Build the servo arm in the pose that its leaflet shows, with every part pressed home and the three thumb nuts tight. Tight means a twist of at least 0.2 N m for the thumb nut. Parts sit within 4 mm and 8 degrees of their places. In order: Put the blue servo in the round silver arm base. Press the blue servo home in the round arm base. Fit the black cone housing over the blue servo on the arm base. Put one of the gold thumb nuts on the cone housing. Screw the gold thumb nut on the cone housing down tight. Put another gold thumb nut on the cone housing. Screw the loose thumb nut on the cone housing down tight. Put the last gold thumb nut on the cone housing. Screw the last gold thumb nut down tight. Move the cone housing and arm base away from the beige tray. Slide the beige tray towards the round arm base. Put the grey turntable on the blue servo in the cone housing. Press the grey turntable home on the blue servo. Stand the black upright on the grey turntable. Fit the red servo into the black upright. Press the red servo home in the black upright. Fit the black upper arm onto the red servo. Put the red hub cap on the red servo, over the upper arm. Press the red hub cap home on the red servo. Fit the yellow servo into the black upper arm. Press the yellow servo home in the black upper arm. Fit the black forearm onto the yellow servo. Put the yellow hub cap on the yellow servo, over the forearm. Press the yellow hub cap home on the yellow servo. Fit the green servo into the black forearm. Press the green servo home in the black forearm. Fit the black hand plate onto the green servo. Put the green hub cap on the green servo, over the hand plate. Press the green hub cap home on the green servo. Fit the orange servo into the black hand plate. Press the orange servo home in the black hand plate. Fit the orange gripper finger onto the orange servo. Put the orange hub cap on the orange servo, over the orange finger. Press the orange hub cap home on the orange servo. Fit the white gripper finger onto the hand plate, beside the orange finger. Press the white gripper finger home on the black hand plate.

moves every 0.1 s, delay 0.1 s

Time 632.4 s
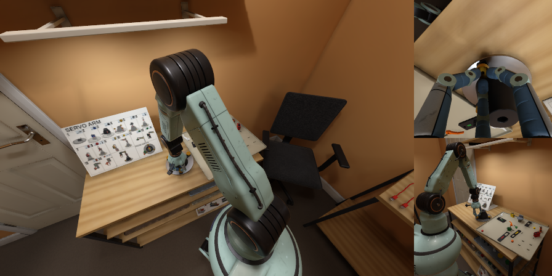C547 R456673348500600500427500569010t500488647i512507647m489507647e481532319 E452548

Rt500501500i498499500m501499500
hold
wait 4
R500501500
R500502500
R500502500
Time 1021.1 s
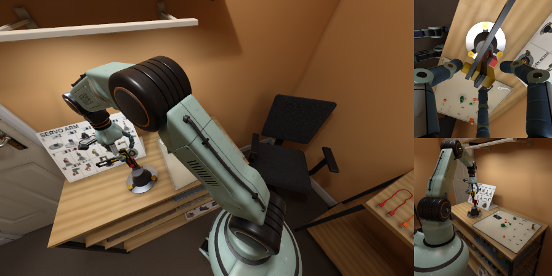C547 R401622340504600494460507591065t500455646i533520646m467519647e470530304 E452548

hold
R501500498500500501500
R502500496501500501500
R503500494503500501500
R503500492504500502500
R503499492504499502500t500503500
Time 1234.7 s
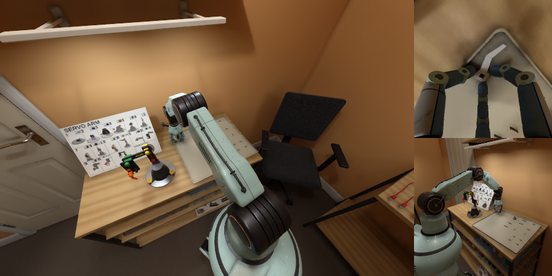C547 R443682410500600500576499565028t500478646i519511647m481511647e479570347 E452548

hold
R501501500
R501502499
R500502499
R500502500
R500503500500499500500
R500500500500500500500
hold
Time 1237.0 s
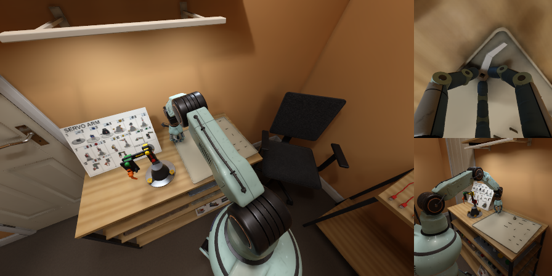C547 R443682410500600501575499566018t500483646i515508646m485508646e479570347 E452548

R500490500
R500484499t500502500i495498498m505497498
R502477496t500503499
R504472491
R508469482
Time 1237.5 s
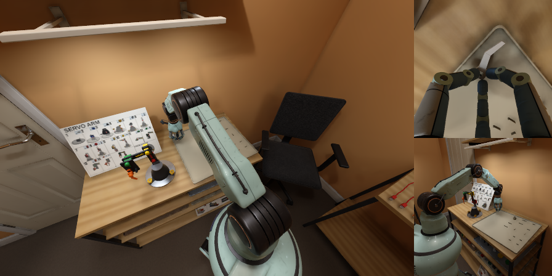C547 R444674409500600501575499566012t500486645i512507645m488507645e480565345 E452548

R511468473
R513468467
R515467462
R516467461499500500500
R516468461
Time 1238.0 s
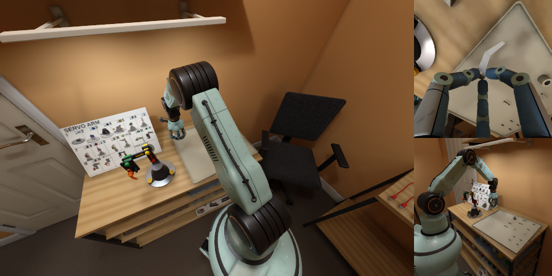C547 R450656392500600501575499566012t500486645i512507645m488507645e485542334 E452548

R516468461
R516468462
R516468463
R516469463
R515473463499499498500
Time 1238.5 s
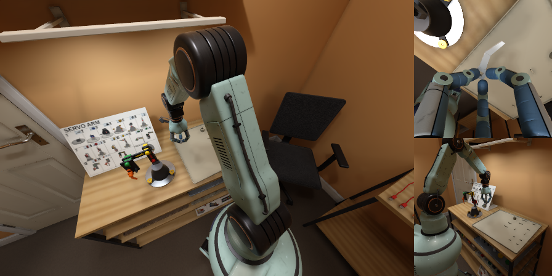C547 R459638371499600501575500566012t500486645i512507645m488507645e494522315 E452548

R514480466498497496500
R512490472497494494500
R510500477496492491500
R508508481496490489500
R507513483496488488500
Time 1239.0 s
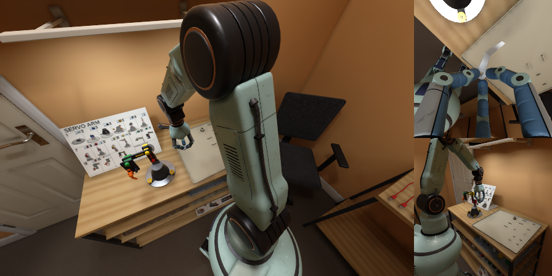C547 R466632355510599498568495573012t500486645i512507645m488507645e500514302 E452548

R507514484496487488500
R507513484496488487500
R507511487497488487500
R508510489498487488500
R508509489498488488500
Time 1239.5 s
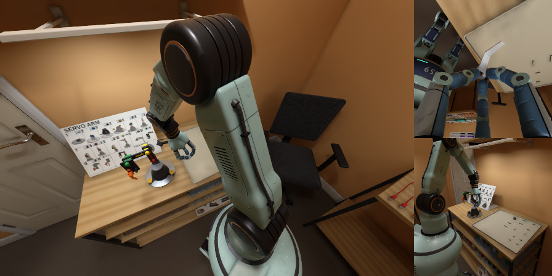C547 R471639346534594497546486588012t500486645i512507645m488507645e493517304 E452548

R508508490498488488500
R507507492499487488500
R507506492499487487500
R506505494500488488500
R505504496500487488500
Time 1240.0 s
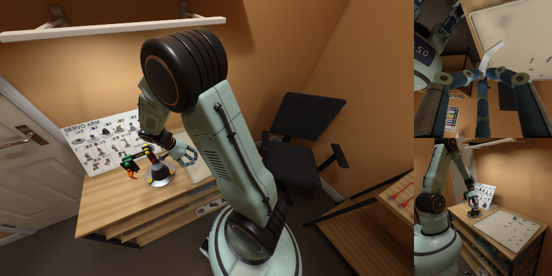C547 R476642342555584505520481596012t500486645i512507645m488507645e485521305 E452548

R504502497500487488500
R504502497501487488500
R503502498501487489500
R501501499501486489500
R499500500502486489500
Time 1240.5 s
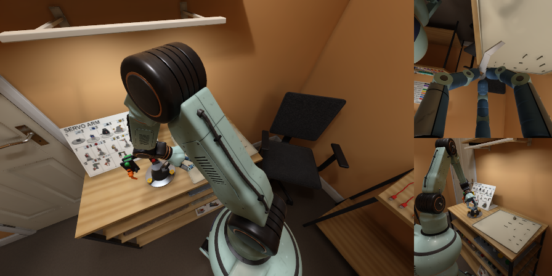C547 R479643341568570522490479597012t500486645i512507645m488507645e477526304 E452548

R497500500503486489500
R496499501503486489500
R495499501503486490500
R494499501503486490500
R492498501503486490500
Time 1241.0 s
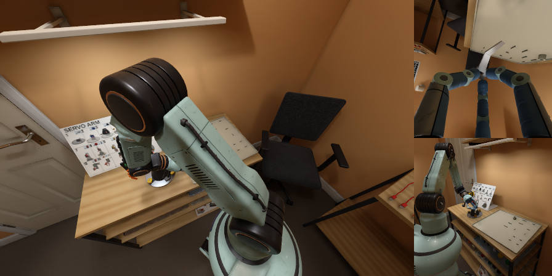C547 R477642342572554544461479590012t500486645i512507645m488507645e469530301 E452548

R490498501504485491500
R488498501504485491500
R487498500504485491500
R486498500505485492500
R484498499505485492500
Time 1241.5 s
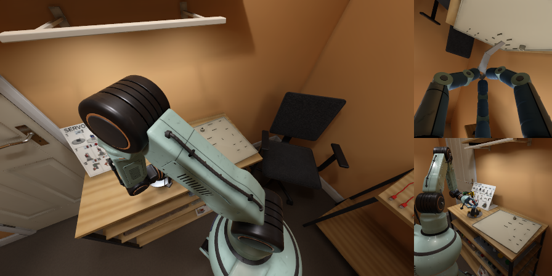C547 R470641344564538567434483573012t500486645i512507645m488507645e461535296 E452548

R483498498505485493500
R481499496505484493500
R480499495505484493500
R479499494505484494500
R478499493505484494500
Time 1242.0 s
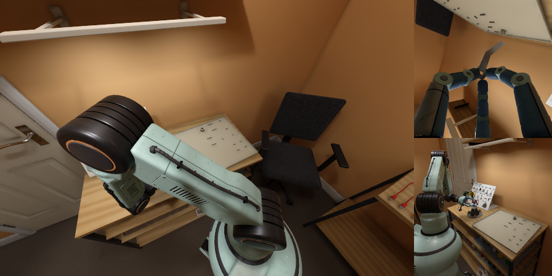C547 R459639343546523586414488549012t500486645i512507645m488507645e454540289 E452548

R477499491505484494500
R477500490505484495500
R476500488505483495500
R475501485505483495500
R476501484505483496500
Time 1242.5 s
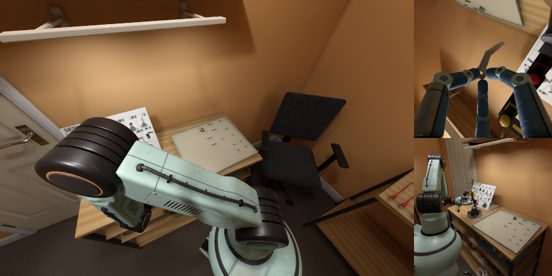C547 R445638337519511598402494519012t500486645i512507645m488507645e449546281 E452548

R476502483505483497500
R475502481505483497500
R475502478504483497500
R477503476504483497500
R477504475504482497500
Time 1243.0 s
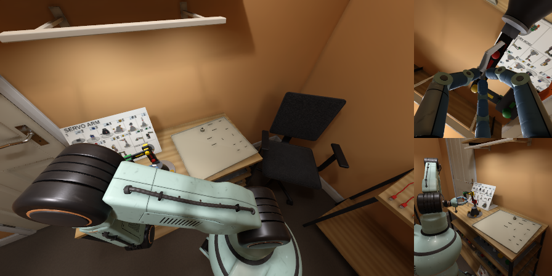C547 R431639327487502599401500487012t500486645i512507645m488507645e445551272 E452548

R478504476504483498500
R479503480503485499500
R482503488503488499500
R486502496502492499500
R492501502501496499500
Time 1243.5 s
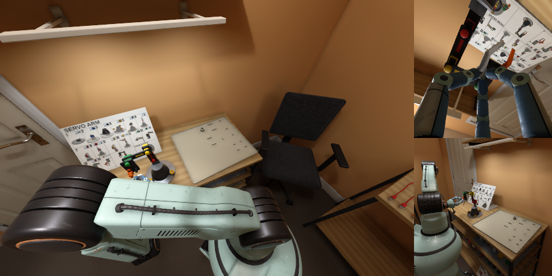C547 R419641317462497592408505462012t500486645i512507645m488507645e442556266 E452548

R496500504
R498500503500499500500
hold
hold
hold
R498499503
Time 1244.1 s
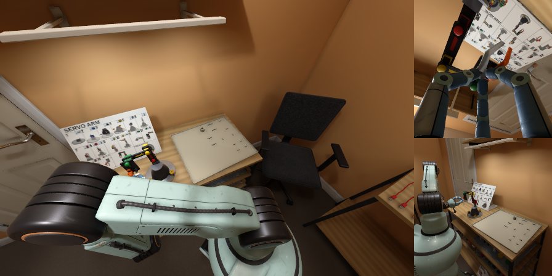C547 R417641318459497591409506459012t500486645i512507645m488507645e442556267 E452548

R496499505501500501500
R495499506
R496499505
R498499503
hold
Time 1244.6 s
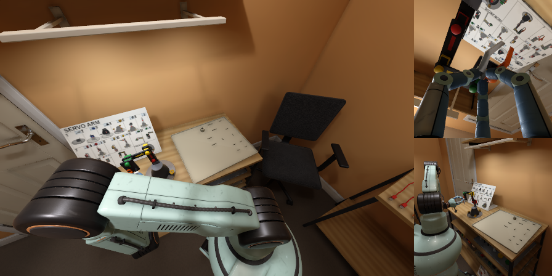C547 R415640320459496591409505459012t500486645i512507645m488507645e441557269 E452548

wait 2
R500500501
R499500501
R499500501
R499500501
R499500501
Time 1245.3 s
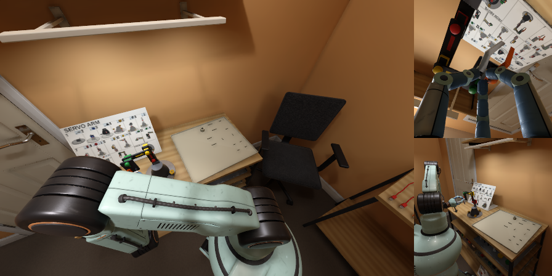C547 R415640321459496591409505459012t500486645i512507645m488507645e441556270 E452548

R499500502
hold
R499501502
R499501502501500500500
R499500502
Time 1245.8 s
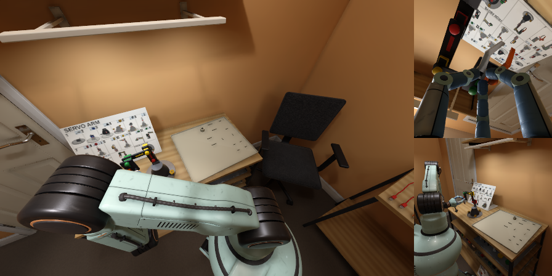C547 R414641322459496591409505459012t500486645i512507645m488507645e441557271 E452548

R499500502
R500500502
R500500501
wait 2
Rt500502499i496498498m504498497
Rt500497500i501501499m499501499
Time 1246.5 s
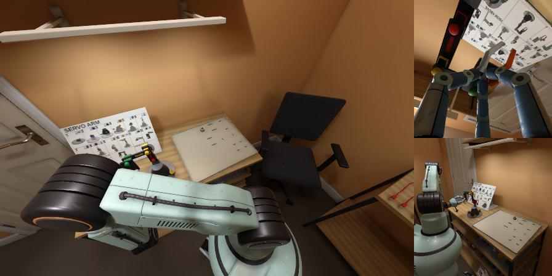C547 R414641322459495591409506459012t500486645i512507645m488507645e441557272 E452548

Rt500492502i506504501m494504501
Rt500491502i508505502m492505502
Rt500493502
hold
Rt500499500
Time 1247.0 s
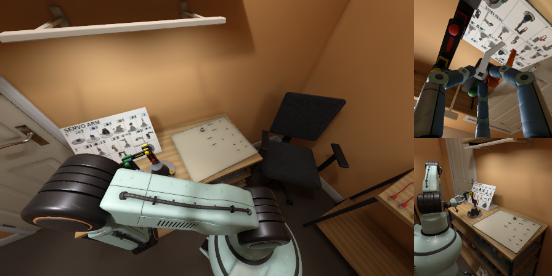C547 R414641322459495591409505459028t500477647i519511646m481511646e441557272 E452548

R501500498
R503500494
R504500490
R506501487
R507501485
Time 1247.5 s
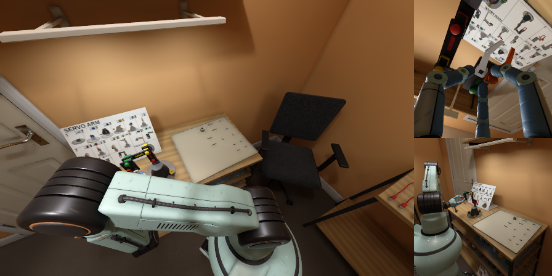C547 R415641320459495591409505459031t500476647i520512647m480512647e441557269 E452548

R506501486
R505501489
R503500493
hold
hold
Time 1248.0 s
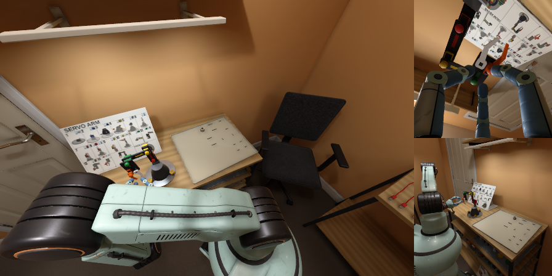C547 R418641314459495591409506459031t500476647i520512647m480512647e441558263 E452548

R500500500
hold
R501500498499500500500t500489500i510506500m490506500
R502500496497500500500t500477500i521512500m480512500
R503500492493501501500t500476500i522513500m478513500
R505500487489501502500
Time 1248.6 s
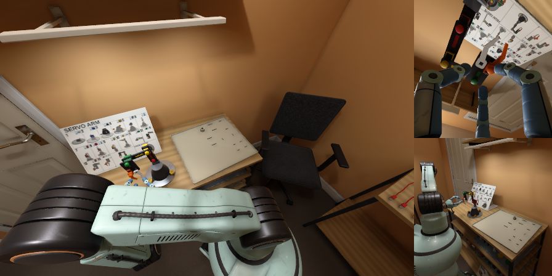C547 R418641313459497591409505459052t500465647i529517647m471517647e442557262 E452548

R507499485486502503500
R507497485484502503500
R505493488483503503500t500499500i501500500
R502489495483504503500
R499485502483504503500
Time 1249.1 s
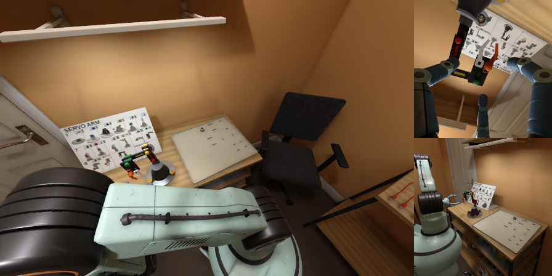C547 R422640305462519591408489463085t500450647i544526647m456526647e451542258 E452548

R496481507482504503500
R495479510483505502500
R495478512484506502500
R494478511484507502500
R494478511484507502500
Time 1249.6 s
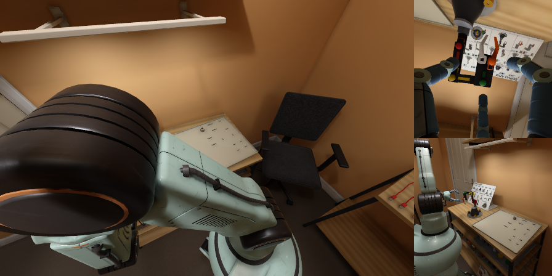C547 R420631309468545584406474478085t500449647i544525647m456526647e471523268 E452548

R494478512484507502500
R494477512483508502500
R495478512483508501500
R495478512484508501500
R494478512485508501500
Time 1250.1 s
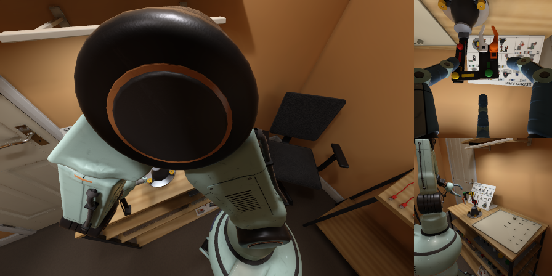C547 R417620315478568570405468501086t500449647i544525647m456526647e489512276 E452548

R494478512484509501500
R494479512485509501500
R495479512485509500500
R495482512486510499500
R494486513486511499500
